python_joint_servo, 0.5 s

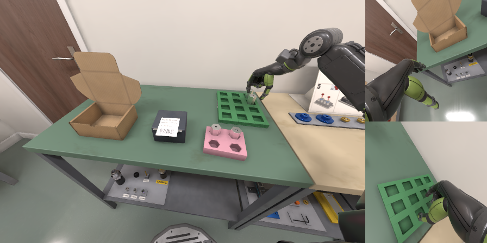R joints 97 66 -69 85 89 -81 3, 528 -384 978, -1 0 -100, 96 29 -1, 33, tips 15 14 124, 15 80 125, 6 44 74, -10 40 66, -21 39 60. L joints -16 77 73 125 95 -110 24, 280 423 1004, 0 0 -100, -100 0 0, 96, tips 15 12 123, 21 -106 124, 4 -106 125, -13 -107 122, -28 -104 102. Torso joints 255. Base. Head -8 41. Camera 103 -11 1232, 74 -10 -66, -14 -99 0
right.servo_j([1.694, 1.148, -1.204, 1.491, 1.556, -1.416, 0.055])
right.gripper.move(0.033)
right.move_thumb(0.015, 0.014, 0.124)
right.move_index(0.015, 0.080, 0.125)
right.move_middle(0.006, 0.044, 0.074)
right.move_ring(-0.010, 0.040, 0.066)
right.move_little(-0.021, 0.039, 0.060)
left.servo_j([-0.275, 1.347, 1.272, 2.183, 1.656, -1.924, 0.424])
left.gripper.move(0.096)
left.move_thumb(0.015, 0.012, 0.123)
left.move_index(0.021, -0.106, 0.124)
left.move_middle(0.004, -0.106, 0.125)
left.move_ring(-0.013, -0.107, 0.122)
left.move_little(-0.028, -0.104, 0.102)
torso.move(0.255)
base.move(0.000, 0.000, 0.000)
head.move(-0.136, 0.720)

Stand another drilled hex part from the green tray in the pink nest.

right.servo_j([1.690, 0.988, -1.213, 1.077, 1.439, -1.359, -0.052])
